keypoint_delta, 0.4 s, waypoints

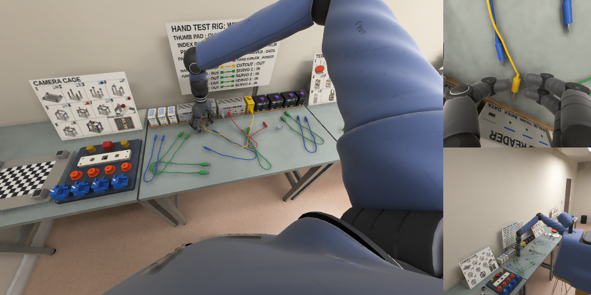R -98 593 606, 0 100 0, -76 0 -64, 22, tips 0 -23 159, 15 22 160, -15 21 160. Base. Head -12 52. Camera 617, 0 79 61, 100 0 0

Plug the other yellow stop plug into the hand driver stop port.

R499524499504500505498501498t500499500i500501501m500501500
